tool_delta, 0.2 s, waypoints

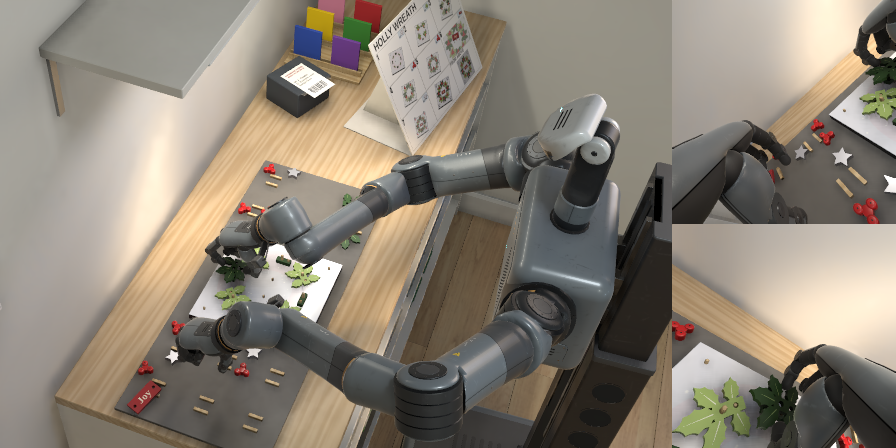R -99 1434 1193, 0 100 0, -87 0 50, 23, tips 17 19 108, 26 72 109, 6 45 64, -14 43 56. L -133 1389 937, 0 100 0, 89 0 -45, 33, tips 17 -13 123, 27 -80 125, 6 -44 75, -13 -40 67. Base. Camera 1486, 5 73 68, 100 -7 0

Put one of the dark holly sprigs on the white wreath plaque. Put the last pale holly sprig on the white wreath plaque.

R500500503500500500485t502508498i499492497m500500500r500500500 L500500500500500500499t500500500i500500499m500500501r500500501 B500500500
